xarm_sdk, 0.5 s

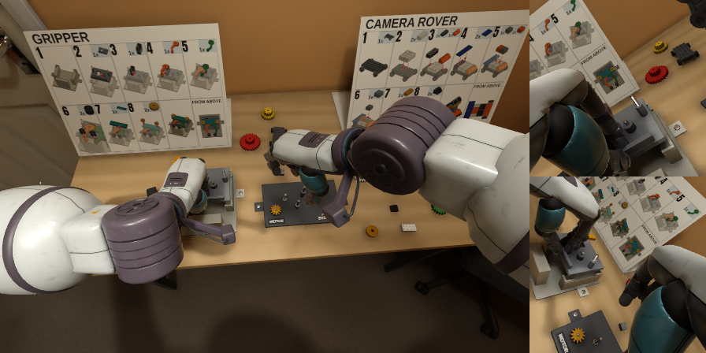R 694 -202 149, -1 0 -100, 71 70 0, 45, tips 20 13 151, 21 103 152, 8 54 93. L 693 -8 81, 15 2 -99, -98 -11 -15, 1, tips 21 -45 152, 28 -65 155, 7 -66 154. Base. Camera 456 -153 601, 49 1 -87, 3 -100 0
right.set_servo_cartesian([693.7, -201.7, 149.3, -179.9, -0.4, 134.7])
right.set_gripper_position(319)
right.move_thumb(19.9, 13.5, 151.3)
right.move_index(21.4, 102.7, 152.4)
right.move_middle(8.1, 54.3, 92.9)
left.set_servo_cartesian([692.5, -8.5, 81.2, -171.1, 0.0, -83.8])
left.set_gripper_position(4)
left.move_thumb(21.3, -44.7, 152.4)
left.move_index(28.2, -65.4, 154.6)
left.move_middle(7.2, -65.9, 154.1)
base.move(0.0, 0.0, 0.0)

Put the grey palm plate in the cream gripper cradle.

right.set_servo_cartesian([694.1, -201.9, 149.1, -179.8, -0.4, 134.7])
right.set_gripper_position(315)
right.move_thumb(20.3, 13.2, 151.0)
right.move_index(21.5, 102.5, 152.5)
right.move_middle(8.3, 54.3, 93.2)
left.set_servo_cartesian([692.4, -7.4, 74.2, -170.4, -0.3, -84.3])
left.set_gripper_position(0)
left.move_thumb(25.4, -77.6, 138.4)
left.move_index(28.9, -41.4, 143.3)
left.move_middle(7.1, -54.0, 148.0)
